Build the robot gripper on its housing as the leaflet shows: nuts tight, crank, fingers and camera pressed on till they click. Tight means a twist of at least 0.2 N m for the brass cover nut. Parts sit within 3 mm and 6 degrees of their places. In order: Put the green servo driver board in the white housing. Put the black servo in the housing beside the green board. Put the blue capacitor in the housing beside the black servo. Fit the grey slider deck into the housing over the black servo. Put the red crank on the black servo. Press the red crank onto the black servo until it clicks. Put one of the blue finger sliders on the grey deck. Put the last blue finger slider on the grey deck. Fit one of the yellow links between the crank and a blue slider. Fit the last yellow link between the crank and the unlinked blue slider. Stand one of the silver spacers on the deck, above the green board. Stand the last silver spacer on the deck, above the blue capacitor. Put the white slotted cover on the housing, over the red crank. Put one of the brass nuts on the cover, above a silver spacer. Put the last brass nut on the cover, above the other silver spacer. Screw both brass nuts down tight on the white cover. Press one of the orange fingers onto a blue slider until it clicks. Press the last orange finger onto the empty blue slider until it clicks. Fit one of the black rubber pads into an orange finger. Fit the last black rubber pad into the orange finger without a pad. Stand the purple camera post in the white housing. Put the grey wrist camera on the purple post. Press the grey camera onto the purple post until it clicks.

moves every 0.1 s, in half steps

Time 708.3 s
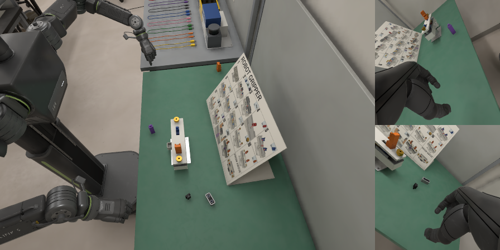C556 R435674286501600500600499509019t513517604i513562605m505537562r491534555l482532550e343618258 L430692490501600500450501587021t513484605i513437605m505464563r492466556l482467550e355618515

R472506458 L476528538
L487516518
L493506507
hold
hold
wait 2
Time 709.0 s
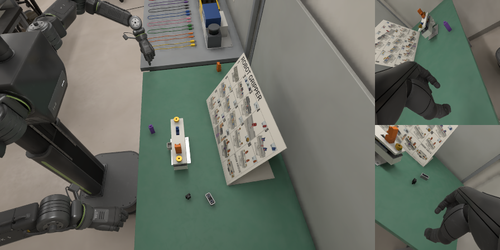C556 R432675282500600500600500509019t513517604i513562605m505537562r491534555l482532550e338618259 L428695493500600500450500587021t513484605i513437605m505464563r492466556l482467550e353619516

hold
L499498499
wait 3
B502501500
B508503498
B518506495
B528509492
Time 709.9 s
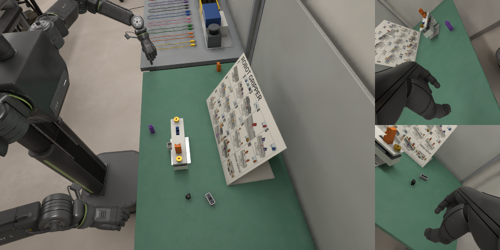C556 R434674282501600500600499508019t513517604i513562605m505537562r491534555l482532550e341618260 L431694494501600500451500587021t513484605i513437605m505464563r492466556l482467550e357619517

B537511490
R508502503 B545514488
B552516486
B558518484
B562519483
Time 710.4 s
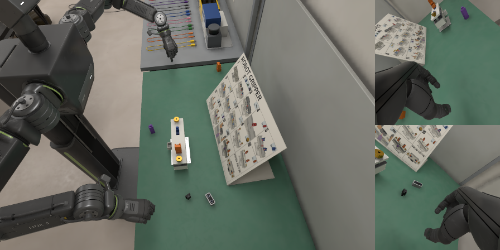C556 R455674288500600500600500503019t513517604i513562605m505537562r491534555l482532550e358618269 L463695499500600500455500590021t513484605i513437605m505464563r492466556l482467550e386619524

B564520482
B565520482
L499500499 B564520483
B562519484
B558518484
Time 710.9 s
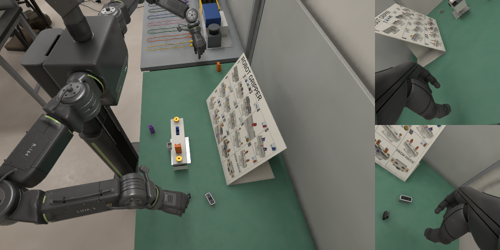C556 R482675293500600499600500497019t513517604i513562605m505537562r491534555l482532550e383618280 L502695503500600500461500592021t513484605i513437605m505464563r492466556l482467550e426619533

B552516485
B545514487
B538512490
B529509492
B519506495
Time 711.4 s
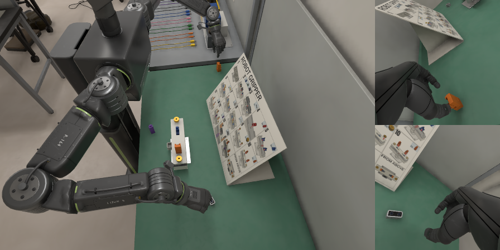C556 R497675295500600499600500493019t513517604i513562605m505537562r491534555l482532550e399618286 L527695504500600500465500594021t513484605i513437605m505464563r492466556l482467550e454619538

B509503498
hold
hold
hold
hold
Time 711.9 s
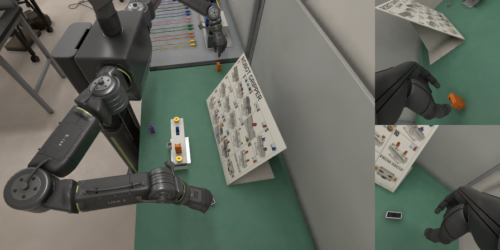C556 R498674295500600500600500493019t513517604i513562605m505537562r491534555l482532550e401618287 L527695504500600500465500594021t513484605i513437605m505464563r492466556l482467550e457619538

hold
hold
hold
hold
L507504496
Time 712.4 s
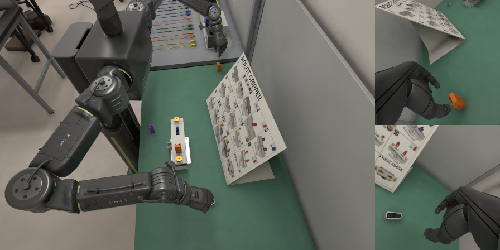C556 R498675295500600499600500493019t513517604i513562605m505537562r491534555l482532550e402618287 L527695504500600500465500594021t513484605i513437605m505464563r492466556l482467550e457619538

L518512490500502500500
L523528489500506500500
L521538490
L514540494500506500500
L507534496
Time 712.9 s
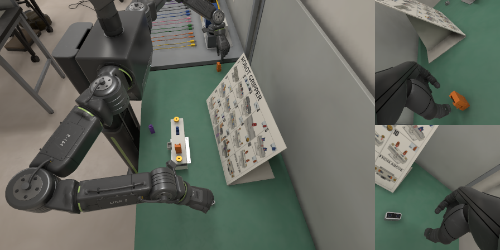C556 R498675295500600499600500493019t513517604i513562605m505537562r491534555l482532550e402618287 L531700502500600500467500594021t512484605i513437605m505464563r492466556l482467550e463620536

L500522497
hold
hold
hold
hold
L490514499501502499500
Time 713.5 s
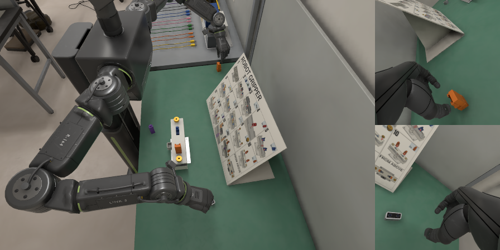C556 R498675295500600499600500493019t513517604i513562605m505537562r491534555l482532550e402618287 L531703502500600500468500595021t512484605i513437605m505464563r492466556l482467550e465620535

L484530496501504499500
L484546496
L489550497
L493546499
L497536500
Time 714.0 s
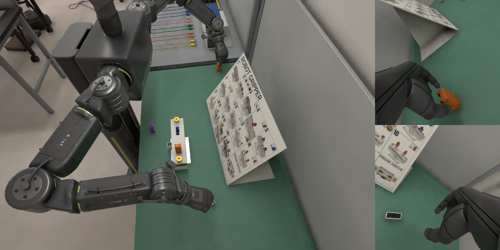C556 R498675295500600499600500493019t513517604i513562605m505537562r491534555l482532550e402618287 L530710501500600500470500595021t512484605i513437605m505464563r492466556l482467550e467622535

hold
L497510500
hold
hold
hold
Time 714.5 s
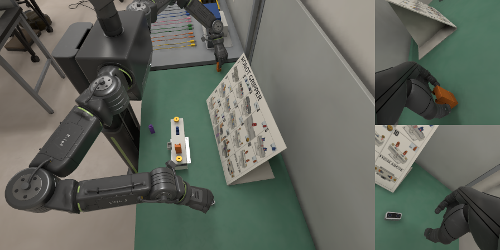C556 R498675295500600499600500493019t513517604i513562605m505537562r491534555l482532550e402618287 L529713501500600500470500595021t512484605i513437605m505464563r492466556l482467550e468624534

hold
Lt500494500i500505500
hold
Lt500494500i500505500
Lt500495500i500505500
Lt500496500i500505500
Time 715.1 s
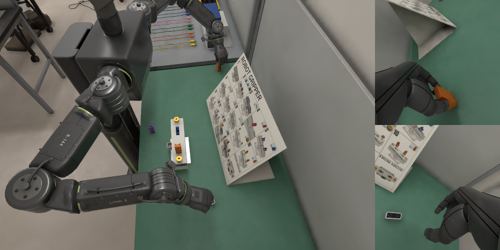C556 R498675295500600499600500493019t513517604i513562605m505537562r491534555l482532550e402618287 L529713501500600501470500595012t513478605i513443605m505464563r492466556l482467550e468624534

Lt500500499i500501500
Lt500496499i500505499m500500499r500500499l500500499
Lt501491497i501509497m500500497r500500497l500500498
Lt501489497i501510497l501500498
Lt501489497i501510497m500500497r500500497l501500498
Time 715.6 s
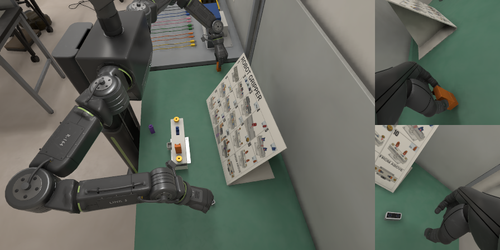C556 R498675295500600499600500493019t513517604i513562605m505537562r491534555l482532550e402618287 L529713501500600501470500595010t513476604i513444605m505463560r492466553l482467548e468624534

Lm500500497l501499498
Lr500500498
Lm500500497r500500498l500500498
hold
Lm500500497r500500498l500500498
L497488497
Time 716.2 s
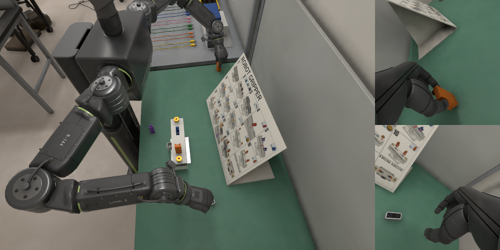C556 R498675295500600499600500493019t513517604i513562605m505537562r491534555l482532550e402618287 L529713501500600501470500595010t513476604i512445605m506463555r492466550l482467545e468624534

L496466493
L489440477500504500500m500499499r500499498l500499499
L477414452499514499500
L463402424500526500500
L451400398500540500500
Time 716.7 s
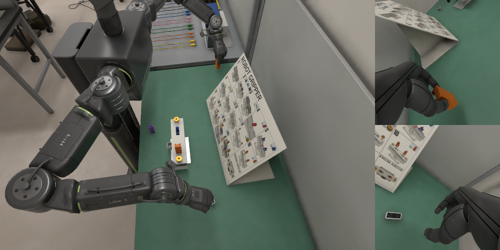C556 R498675295500600499600500493019t513517604i513562605m505537562r491534555l482532550e402618287 L526701494501600500477500597010t513476604i512445605m506462553r492466548l482466544e463620536

L441410380500552500500t500490498m500500499r499499499l500499499
L436420369499562501500e521482496
L431430359499568501500e544484487
L430438355499574501500e566480478
L427446352499578501500
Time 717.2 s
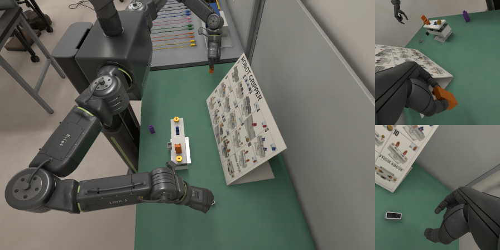C556 R498675295500600499600500493019t513517604i513562605m505537562r491534555l482532550e402618287 L516687471501600500512500599010t512476604i512445605m506462552r491465547l482465543e466617535

L427452352499582501500
L426456350499586501500
L424460349499586501500e633476415
L423464348499586501500
L423468348499586501500
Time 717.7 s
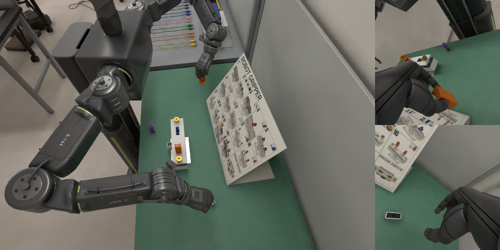C556 R498675295500600499600500493019t513517604i513562605m505537562r491534555l482532550e402617287 L502679441501600500566499576010t512476604i512445605m506463552r491465547l482465543e488613523

L423474345499584501500
L423476345499580501500e625494325
L422480343499576501500e609494310
L422484343499572501500e590496299
Re501500499 L422488343499564501500e568504292
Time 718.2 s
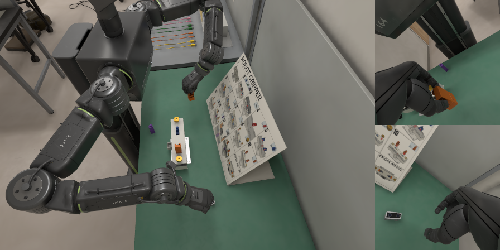C556 R498675294500600500600500493019t513517604i513562605m505537562r491534555l482532550e401618287 L488675412501600501594499534010t512476604i512445605m506463552r491465547l482465543e511612491

L422494343499558501500e546512292
L423500350499546501500e523516300
L429510362497532500500e506522326
L440518387e495524363
L454524418e490524400
